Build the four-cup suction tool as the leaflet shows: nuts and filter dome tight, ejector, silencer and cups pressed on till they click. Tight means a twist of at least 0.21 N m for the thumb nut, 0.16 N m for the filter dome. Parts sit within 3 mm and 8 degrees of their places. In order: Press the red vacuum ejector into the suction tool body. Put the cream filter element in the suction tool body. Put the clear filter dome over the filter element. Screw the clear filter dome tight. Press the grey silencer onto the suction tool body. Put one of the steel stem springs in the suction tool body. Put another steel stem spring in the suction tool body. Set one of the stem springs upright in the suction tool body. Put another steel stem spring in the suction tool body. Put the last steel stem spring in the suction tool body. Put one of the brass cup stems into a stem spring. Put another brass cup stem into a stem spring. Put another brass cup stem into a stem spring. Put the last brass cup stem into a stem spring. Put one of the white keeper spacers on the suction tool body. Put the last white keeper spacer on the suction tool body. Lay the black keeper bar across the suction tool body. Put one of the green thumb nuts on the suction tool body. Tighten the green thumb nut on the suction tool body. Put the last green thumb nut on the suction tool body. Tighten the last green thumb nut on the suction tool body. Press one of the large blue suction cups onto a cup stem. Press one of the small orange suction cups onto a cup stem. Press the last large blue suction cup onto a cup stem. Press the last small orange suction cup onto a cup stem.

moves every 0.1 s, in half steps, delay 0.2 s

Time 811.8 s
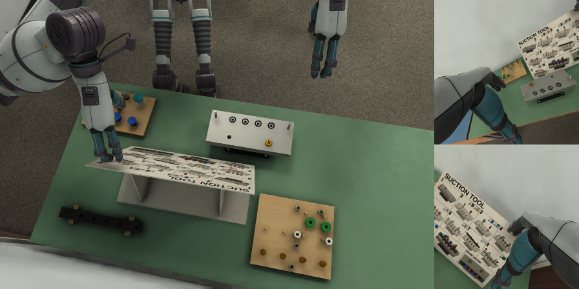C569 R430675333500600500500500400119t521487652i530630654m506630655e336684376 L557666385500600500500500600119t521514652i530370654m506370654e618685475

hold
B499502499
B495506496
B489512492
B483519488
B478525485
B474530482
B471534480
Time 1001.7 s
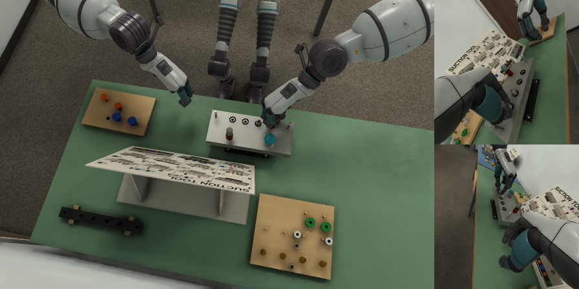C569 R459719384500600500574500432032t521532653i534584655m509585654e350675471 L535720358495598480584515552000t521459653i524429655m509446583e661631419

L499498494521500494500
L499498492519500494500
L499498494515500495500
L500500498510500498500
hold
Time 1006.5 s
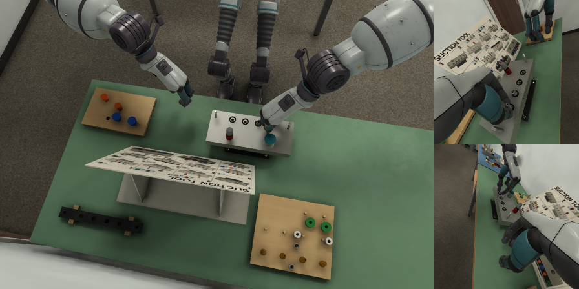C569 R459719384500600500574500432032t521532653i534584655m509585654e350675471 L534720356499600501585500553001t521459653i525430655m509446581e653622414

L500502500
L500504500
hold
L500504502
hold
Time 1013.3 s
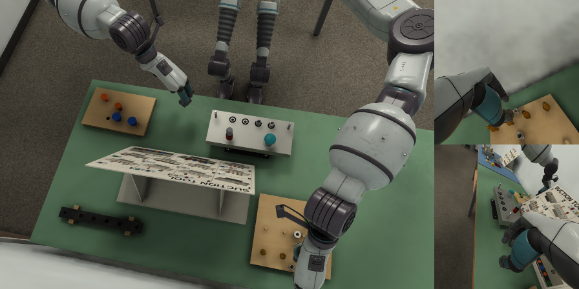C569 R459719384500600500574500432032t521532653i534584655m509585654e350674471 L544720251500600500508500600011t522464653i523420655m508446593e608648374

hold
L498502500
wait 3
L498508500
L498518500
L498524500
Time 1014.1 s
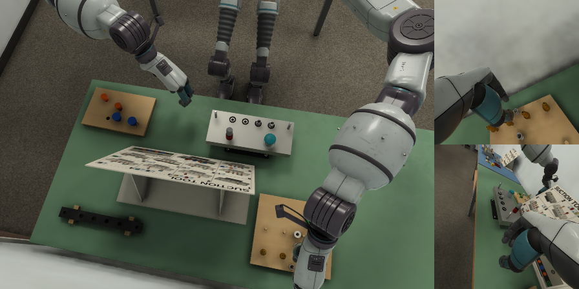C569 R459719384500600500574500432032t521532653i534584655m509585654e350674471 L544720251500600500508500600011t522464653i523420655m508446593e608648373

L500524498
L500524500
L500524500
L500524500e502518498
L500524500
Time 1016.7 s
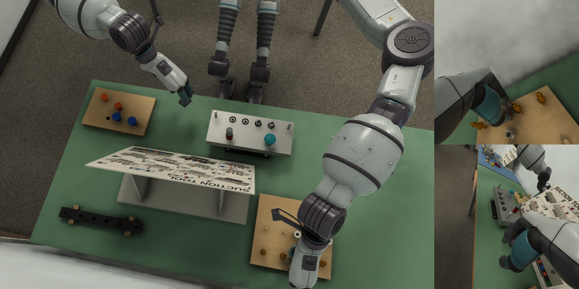C569 R459719384500600500574500432032t521532653i534584655m509585654e350674471 L544734251500600500508500600006t522462653i524424655m508446593e608656372

Li501506500
Lt501498500i501503499
Lt501495498i501506497m500500496
hold
Lt501492498i501507498
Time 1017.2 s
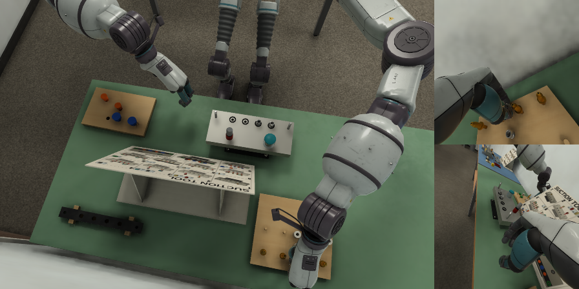C569 R459719384500600500574500432032t521532653i534584655m509585654e350674471 L544734251500600500508500600002t521460654i525428656m508446593e608656372

Lm500500496
Lm500500496
L500492500
L502482500m500500496
L500474500
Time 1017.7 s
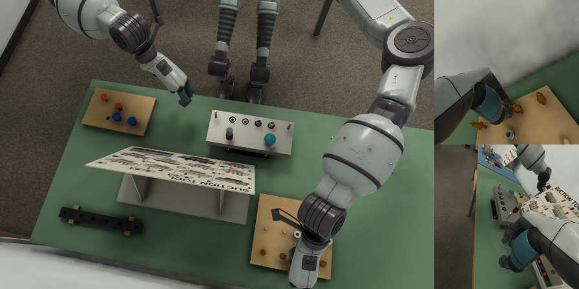C569 R459719384500600500574500432032t521532653i534584655m509585654e350674471 L544734251500600500508500600001t521458653i525429655m508445586e608656372

L500474500m500500496
L500474500
L500476500
L500476500
L500476500t503493498m500499500
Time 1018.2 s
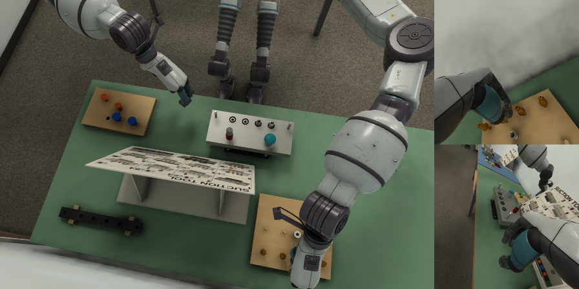C569 R459719384500600500574500432032t521532653i534584655m509585654e350674471 L544728251500600500508500600001t520458653i525429655m509445581e609653373

L500474500
L500474502
L500474502
L502470502
L503454504
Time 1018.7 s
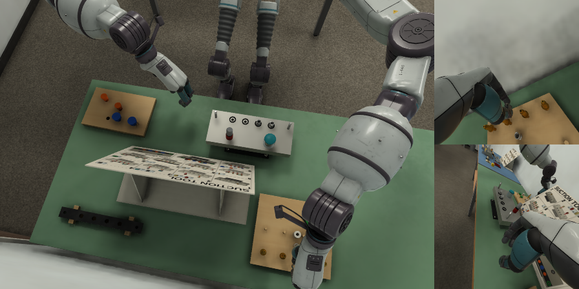C569 R459719384500600500574500432032t521532653i534584655m509585654e350674471 L544722251500600500508500600001t521458653i525429655m509444581e609650373

L503436507
L501420518
L498418531500502500500
L488436555500510500500
L480464577502520500500
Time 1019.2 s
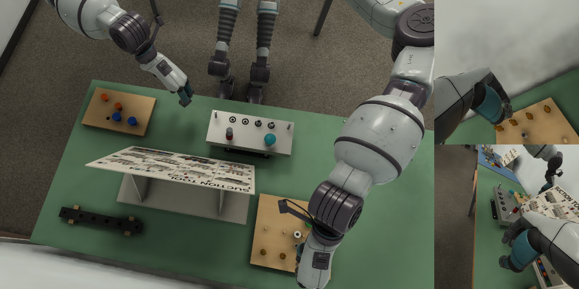C569 R459719384500600500574500432032t521532653i534584655m509585654e350674471 L545707254500600500508500600001t521458653i525429655m509444581e612642376

L477488592502524500500e563490533
L475496596502526500500
L474500599502524500500
L471498597502524502500
L469500597502524502500
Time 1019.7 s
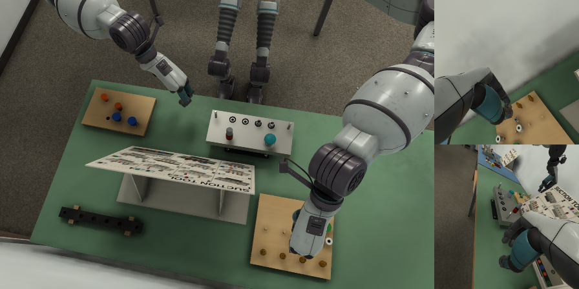C569 R459719384500600500574500432032t521532653i534584655m509585654e350674471 L540700274501600499525501597001t521458653i525429655m509444581e626637385

L471500595502524502500e544504526
L473502593502524502500e539506523
L472500591502524502500e535506522
L475500592504524499500e531502523
L475500594504524499500e531504523
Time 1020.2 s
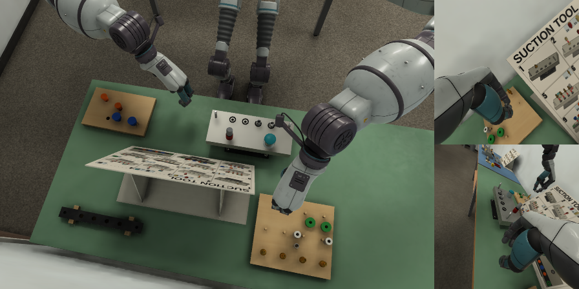C569 R459719384500600500574500432032t521532653i534584655m509585654e350674471 L532700298500600499544501590001t521458653i525429655m509444581e637637392

L475500592502524500500
L474500590502524502500
L473502593502524502500t503494499
L473502595502524500500e521504516
L471502597502524500500e519506513
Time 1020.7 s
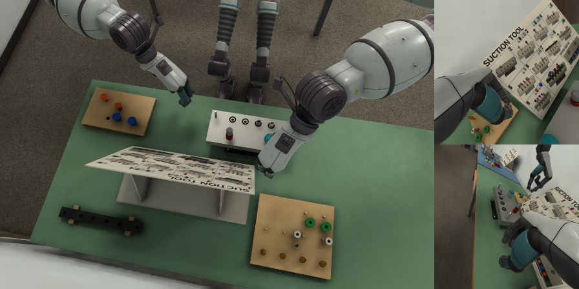C569 R459719384500600500574500432032t521532653i534584655m509585654e350674471 L526700321500600499561501579001t522458653i525429655m509444581e644637397

L471500595502524500500e514504512
L471500593502524502500
L470500591502524502500
L472500587502524500500
L474508580502522500500e502504500
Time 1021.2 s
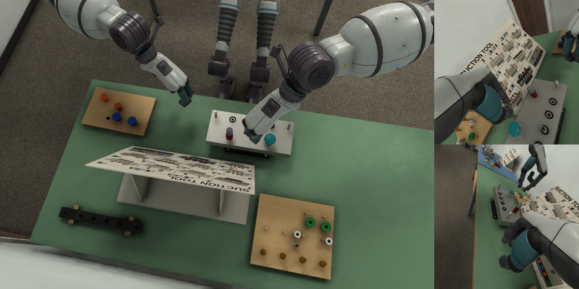C569 R459719384500600500574500432032t521532653i534584655m509585654e350675471 L519700345500600499576501565001t523459653i525429655m509444581e648637401

L481522561502516500500
L487532539502510502500
L493540518
L497544507
L500546502502500500500
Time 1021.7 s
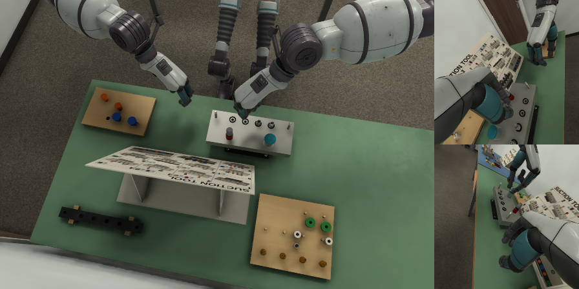C569 R459719384500600500574500432032t521532653i534584655m509585654e350674471 L514704360500600499584501554001t523459653i525429655m509444581e648639400

L502544502
L502540500
L502534498e501520494
L500524500
L498518500
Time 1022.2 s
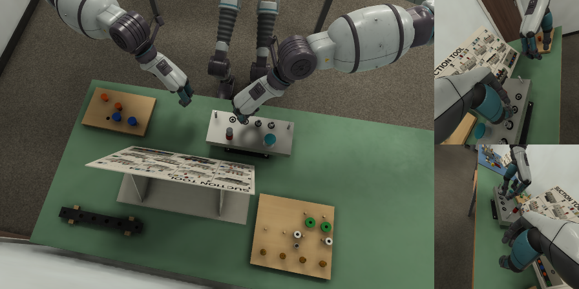C569 R459719384500600500574500432032t521532653i534584655m509585654e350674471 L514715361500600500584500554001t523459653i525429655m509444581e648642398

L498514502
L498514502
hold
hold
L500500500
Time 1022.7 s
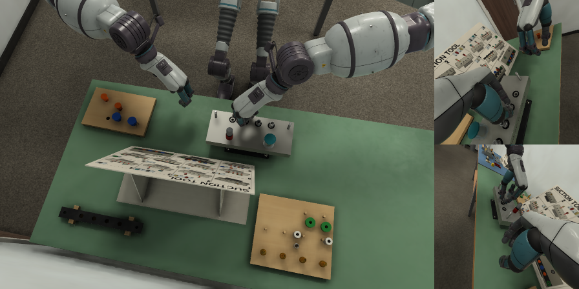C569 R459719384500600500574500432032t521532653i534584655m509585654e350674471 L514719361500600500584500554001t523459653i525429655m509444581e647644398

hold
hold
L498502498
L497504496
L497504496
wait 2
L500500500
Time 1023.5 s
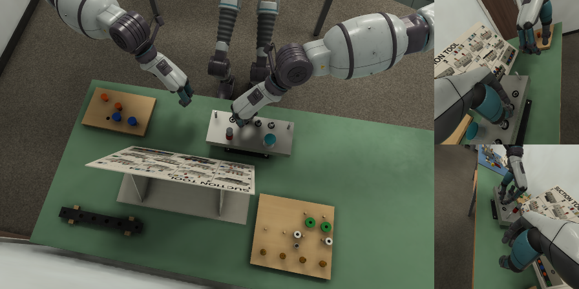C569 R459719384500600500574500432032t521532653i534584655m509585654e350674471 L514720360500600500584500554001t523459653i525429655m509444581e647644397

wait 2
L500502500
L500504500
hold
L500502500t501493498
L500502500
L500504500
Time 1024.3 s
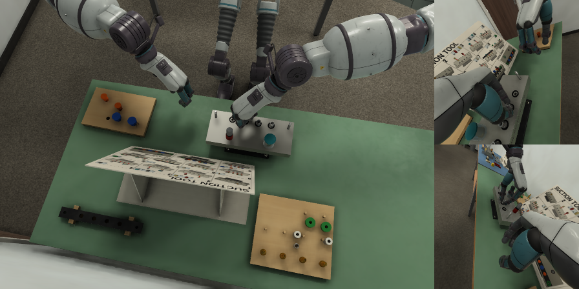C569 R459719384500600500574500432032t521532653i534584655m509585654e350674471 L514720360500600500584500554001t523459653i525429655m509444581e647644397

hold
L500502500
hold
L500502500
hold
hold
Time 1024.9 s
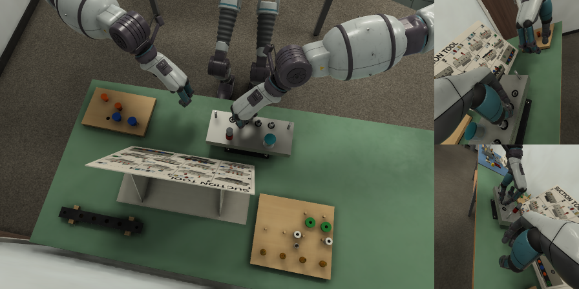C569 R459719384500600500574500432032t521532653i534584655m509585654e350674471 L514721360500600500584500554001t522458653i525429655m509444581e647645397

Lt501497499i500503499
Lt500500501i500501500
Lt500501500i500499500
hold
Lt500500499i500498500
Lt501501500i500498500
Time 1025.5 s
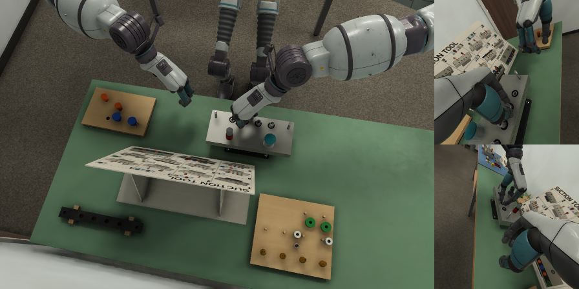C569 R459719384500600500574500432032t521532653i534584655m509585654e350674471 L514721360500600500584500554003t522460654i525428655m509444581e647645397

Lt500505500i499493500m500500501
Lt500508500i498489500m500502504
Lt499506500i498488500m500501504
Lt499502500i498490500m500500503
Lt500498500m500502505
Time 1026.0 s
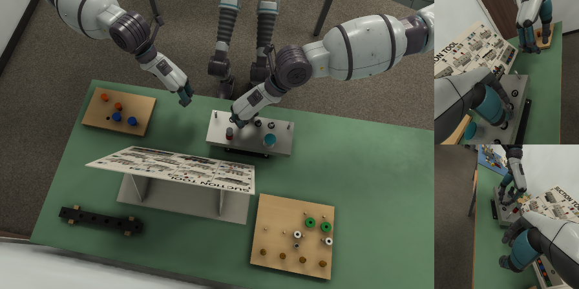C569 R459719384500600500574500432032t521532653i534584655m509585654e350674471 L514721360500600500584500554012t522466653i524421655m509446584e647645397

Lm500502505
Li500499500m500501505
Li500501500
Li500502500m500499502
Li500503500m500499502
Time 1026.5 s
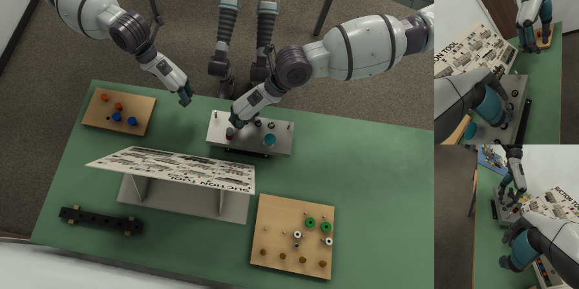C569 R459719384500600500574500432032t521532653i534584655m509585654e350674471 L514721360500600500584500554014t522465653i522415655m509447591e647645397

Li500503500m500499502
L500498500i500504500
L500486500
L500470498
L500454498i500501500
L500448500e501484508
L501448496
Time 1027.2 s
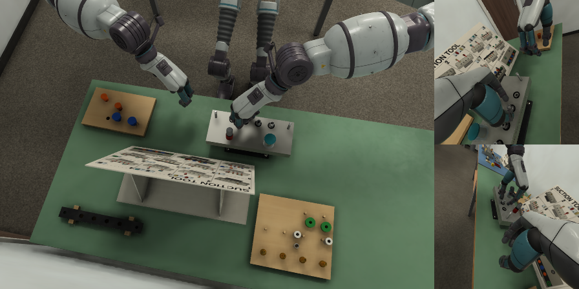C569 R459719384500600500574500432032t521532653i534584655m509585654e350674471 L514716360500600500584500554012t522465653i523419655m509446593e647642398

L505450485500502500500t500499500i500501500
L514462465498508500500t500496499i501504499m500500499
L522474445496514499500t500499500i500501500m500500501
L531488425496518499500e508518500
L535496414494520499500m500500501e505526495
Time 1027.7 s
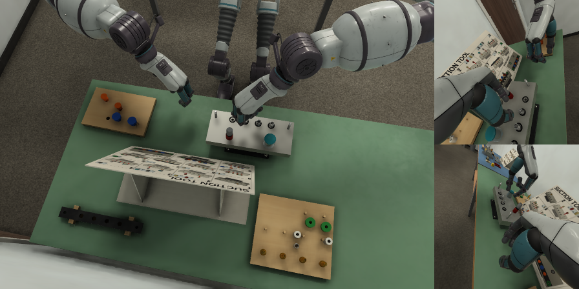C569 R459719384500600500574500432032t521532653i534584655m509585654e350674471 L516705354500600498587501549009t522463653i524421654m509446592e648640400

L536502410494522499500e502530491
L536502410494522499500
L536504410494522499500
L536502408494520499500
L534502408493520497500
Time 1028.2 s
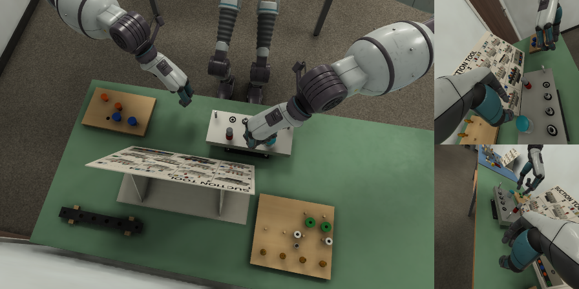C569 R459719384500600500574500432032t521532653i534584655m509585654e350674471 L525705332500600494595502532010t522464653i523420655m509446593e648646398

L534502410493522497500e479526475
L534502410491522498500
L536502408492520500500
L533498406494520499500
L534498408493522497500
